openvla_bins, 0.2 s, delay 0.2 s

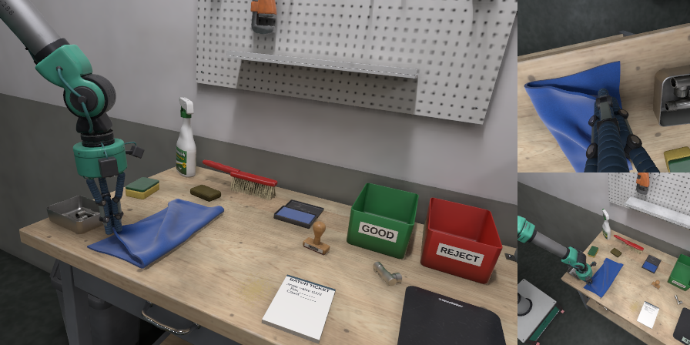R -336 125 820, 1 94 34, -100 4 -8, 8. Camera 468, 8 -94 -34

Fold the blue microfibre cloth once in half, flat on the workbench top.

123 128 123 129 115 123 17
